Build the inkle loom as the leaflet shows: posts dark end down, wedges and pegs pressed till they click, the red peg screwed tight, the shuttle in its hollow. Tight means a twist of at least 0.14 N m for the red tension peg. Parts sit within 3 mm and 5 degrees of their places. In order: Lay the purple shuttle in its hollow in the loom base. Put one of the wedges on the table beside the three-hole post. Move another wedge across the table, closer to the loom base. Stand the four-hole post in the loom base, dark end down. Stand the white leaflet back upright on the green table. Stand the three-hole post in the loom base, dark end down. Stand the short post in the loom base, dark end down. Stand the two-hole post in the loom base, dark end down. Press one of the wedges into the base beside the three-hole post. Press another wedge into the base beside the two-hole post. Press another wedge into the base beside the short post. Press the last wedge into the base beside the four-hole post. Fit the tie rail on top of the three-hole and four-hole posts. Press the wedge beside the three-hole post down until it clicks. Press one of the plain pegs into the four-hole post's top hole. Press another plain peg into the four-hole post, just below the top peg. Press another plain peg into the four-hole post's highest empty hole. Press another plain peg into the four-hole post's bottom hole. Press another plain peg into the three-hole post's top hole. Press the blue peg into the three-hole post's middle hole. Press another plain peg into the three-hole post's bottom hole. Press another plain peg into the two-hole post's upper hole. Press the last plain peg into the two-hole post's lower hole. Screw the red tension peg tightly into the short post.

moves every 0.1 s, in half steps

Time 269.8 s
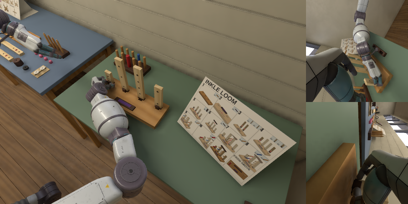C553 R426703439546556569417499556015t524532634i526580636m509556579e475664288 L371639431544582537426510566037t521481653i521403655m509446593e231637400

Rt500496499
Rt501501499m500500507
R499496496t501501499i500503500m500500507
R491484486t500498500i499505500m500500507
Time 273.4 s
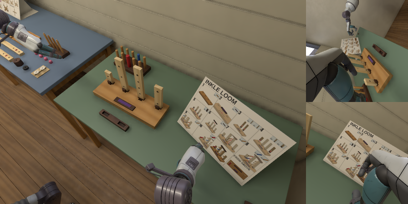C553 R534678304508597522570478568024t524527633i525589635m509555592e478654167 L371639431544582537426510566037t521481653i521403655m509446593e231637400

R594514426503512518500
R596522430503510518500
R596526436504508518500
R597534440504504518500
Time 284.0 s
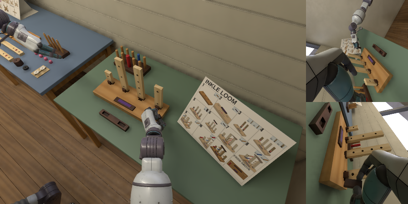C553 R502688367551563559442474577009t525536633i526575636m509556579e484684206 L371639431544582537426510566037t521481653i521403655m509446593e231636400

R424498576503476469500t500506498e505508564
R424500576504476471500t501508497i502492496e504508567
R422500576504476471500t500507498i501493497m500500499e503508570
R424502576503476469500t501508497i502492496
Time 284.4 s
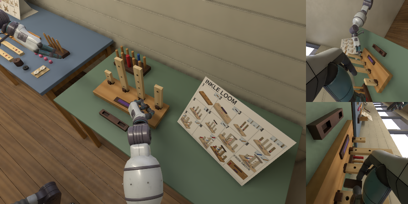C553 R487688382552550569426487566008t525536633i527575636m509556579e485686220 L371639431544582537426510566037t521481653i521403655m509446593e231636400

R428502576503476469500t501509496i502491495
R434506576502478471500t501511496i502489495
R452514571502482478500t501512495i502488494m500500501
R471522560501488485500t501514494i502487493
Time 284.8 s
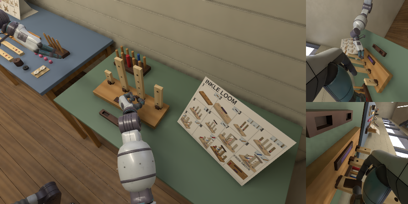C553 R473688398550539577416502554008t525536633i527575636m509556578e485686235 L371639431544582537426510566037t521481653i521403655m509446593e231636400

R496526542502494493500i502486493
R507524525
R508514510t501513495i502488494
R503506503t501509497i502491496m500500499
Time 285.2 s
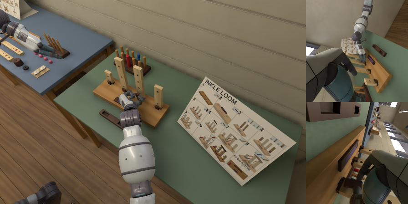C553 R473693404549537579415504552008t525536633i526575636m509556579e484687240 L371639431544582537426510566037t521481653i521403655m509446593e231636400

R500500500t500506498i501493497
hold
hold
R501502502499502496500
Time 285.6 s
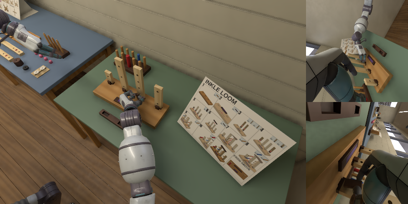C553 R473693404549537579414504552009t525536634i526575636m509556578e484687240 L371639431544582537426510566037t521481653i521403655m509446593e231637400

R501506504495506493500
R501508508495506491500
R504508509
R505508509
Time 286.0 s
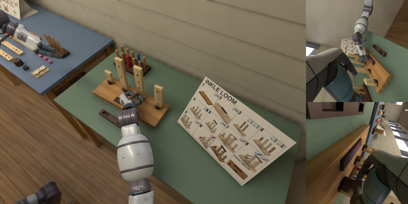C553 R474694406553536576416509554009t525536634i526575636m509556578e483688242 L371639431544582537426510566037t521481653i521403655m509446593e231637400

R504508505
R503510503
R501512502
R501510502
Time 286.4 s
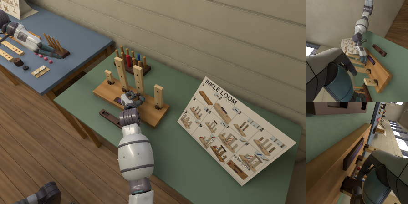C553 R475696406553536576416509554009t525536634i526575636m509556578e483688243 L371639431544582537426510566037t521481653i521403655m509446593e231637400

R497506503501502502500
R496504506500502506500
R499504503502502516500
R508504499505500524500
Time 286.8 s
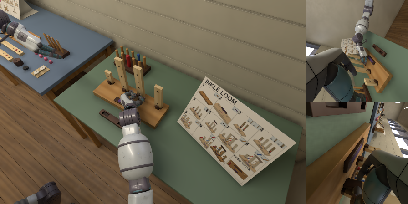C553 R474697407552539576417505555009t524536634i526575636m509556578e482690243 L371639431544582537426510566037t521481653i521403655m509446593e231636400

R509508496507500525500t502509497i502492496m500500501
R509508495508500521500t501508497i501493497
R509514495508500516500t502509497i501492496
R497498503498500494500t503511496i502490495
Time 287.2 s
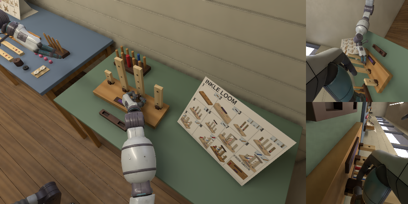C553 R476699406546542578417490555008t524536634i526575636m509556579e482691240 L371639431544582537426510566037t521481653i521403655m509446593e231637400

hold
Rt502512495i502489495
hold
hold
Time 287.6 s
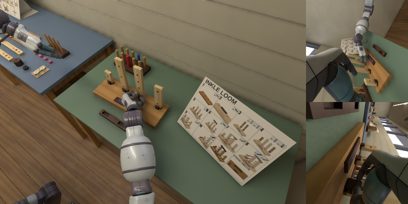C553 R475698407549542577417496555009t525536634i527574636m509556579e482690241 L371639431544582537426510566037t521481653i521403655m509446593e231637400

hold
R498494501t502514494i502488494
R498488501t502516493i502487493
R495480498500500494500i502486493
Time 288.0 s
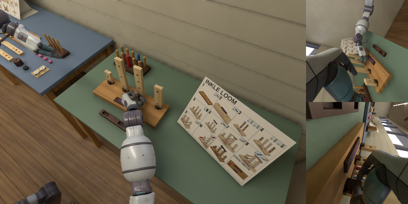C553 R475697407548542577417496555008t524536634i526574636m509556579e482690242 L371639431544582537426510566037t521481653i521403655m509446593e231637400

R491478493500500487500
R492482490498500484500t502514494i503487493
R494488489498500484500t502510496i502491495m500500499
R495492493498500488500t501508497i501493496
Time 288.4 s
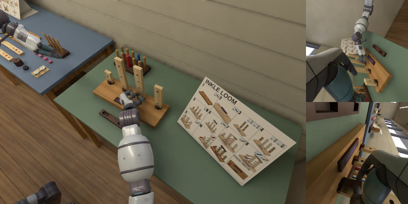C553 R474693405552537577416504555008t525536634i527575636m509556579e483689241 L371639431544582537426510566037t521481653i521403655m509446593e231636400

R494496496499498492500
R497496497
R499498498499500498500
hold
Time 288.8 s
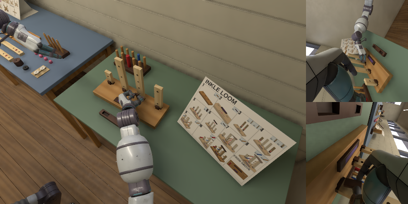C553 R473692404553536577416508554008t525536634i526575636m509556578e483688241 L371639431544582537426510566037t521481653i521403655m509446593e231637400

hold
hold
R501504502493498498500
R502506506488498496500
R505506507483498494500t500509496i501492496m500500501
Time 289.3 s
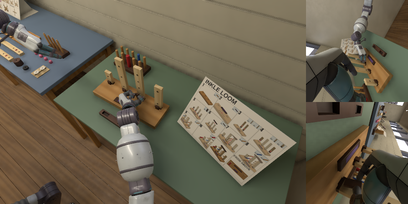C553 R473693404553537576416510553008t525536634i526575636m509556578e484686242 L371639431544582537426510566037t521481653i521403655m509446593e231636400

R503510507
R505506507493500498500t500509497
R505512507t500508497i501493496
R506510504t501508497
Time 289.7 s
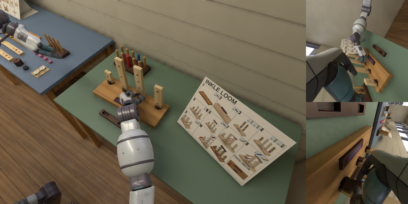C553 R474695406554541574416516552008t525536634i526575636m509556579e484683245 L371639431544582537426510566037t521481653i521403655m509446593e231636400

R503512503
R500512500
R498510501501500502500
R495506504500500504500
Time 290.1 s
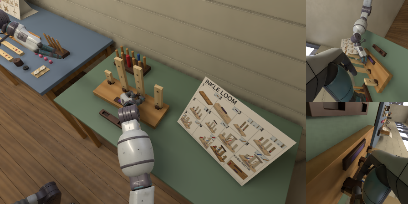C553 R474697406554542573416516552008t525536634i526575636m509556579e484684245 L371639431544582537426510566037t521481653i521403655m509446593e231637400

R498502505502500510500
R501502502503502520500
R507506497507502525500
R509508495507500523500t501509497i501492497
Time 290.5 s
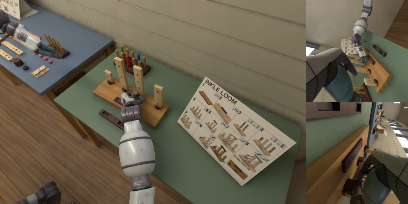C553 R474698407549546574416505553008t524536634i526575636m509556579e483686245 L371639431544582537426510566037t521481653i521403655m509446593e231637400

R511508496507500519500t502510496i502491496
R509512496505500513500t502511496i502489495
R506516498t502513495i502488494
R502514499t502514494i502487493
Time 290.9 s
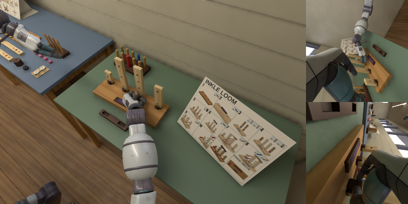C553 R476700406545548576415495553008t525537634i526575636m509556579e483688242 L371639431544582537426510566037t521481653i521403655m509446593e231637400

R502508499t502516493i503485492
hold
Rt501512495i502489495m500500499
R500500500t500508497i501493497
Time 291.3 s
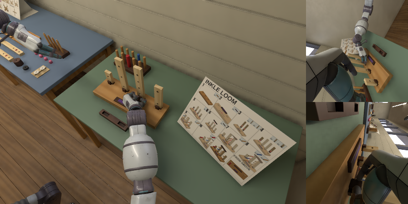C553 R476701406545548576415495553008t525537634i526575636m509556578e483688242 L371639431544582537426510566037t521481653i521403655m509446593e231637400

Ri501492496
R500504500t501509496
R500506500i502491496
R500508500
R500508500
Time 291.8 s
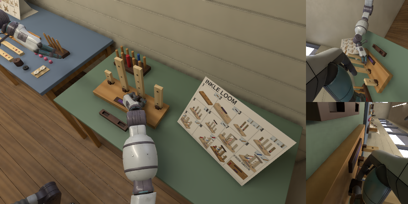C553 R476701406545548576415495553008t525537634i527575636m509556578e483689242 L371639431544582537426510566037t521481653i521403655m509446593e231636400

R500510500t501511495i502490495m500500501
R500510500t500510496
R500510500t500511495
R500510500t501513494i502488494
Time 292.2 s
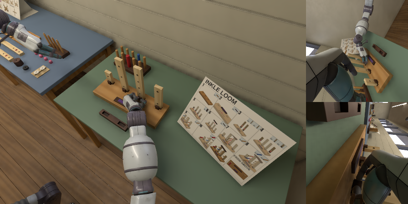C553 R476703406545548576415495553008t525537634i527575636m509556579e482689242 L371639431544582537426510566037t521481653i521403655m509446593e231637400

R500510500t501511495i501490495m500500499
R500510500t501513494i501488494
R500510500500500500500t502514494i502487494
Rt502516493i503485493
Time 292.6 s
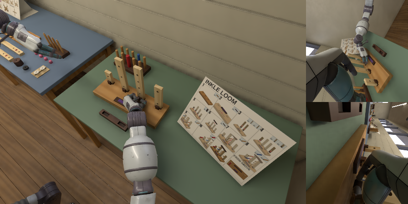C553 R476703406545547576415495553008t525536634i527575636m509556578e482690242 L371639431544582537426510566037t521481653i521403655m509446593e231636400

Rt502518492i503484492m500500501
Ri503483491
Rt502518491
R500504500t501510496i501491496
R500502500500500500500t501500500i500499500m500500499
R500500500t500499500i500501500
Rt500499500
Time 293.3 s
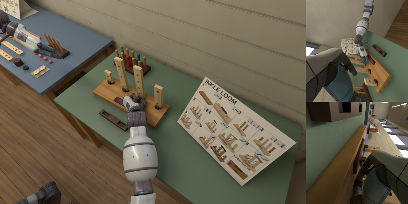C553 R476704406544548576415495553009t525535634i526575636m509556578e482690241 L371639431544582537426510566037t521481653i521403655m509446593e231637400

Rt500499500i500502500
Rt500498500i500502500
Rt500494500i499506500m500500501
Rt500492499i499509499m500499507
Rt500496499i499507499
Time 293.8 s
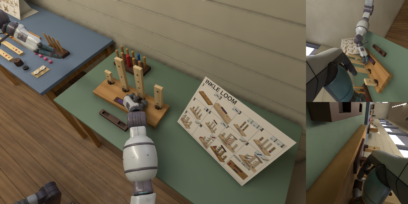C553 R476704406545548576415495553020t525529634i526583636m509555582e482690241 L371639431544582537426510566037t521481653i521403655m509446593e231637400

Rt500500499m500500507
R499496498t500503500m500500507
R491484488t500503500m500500507
R483470477m500499506
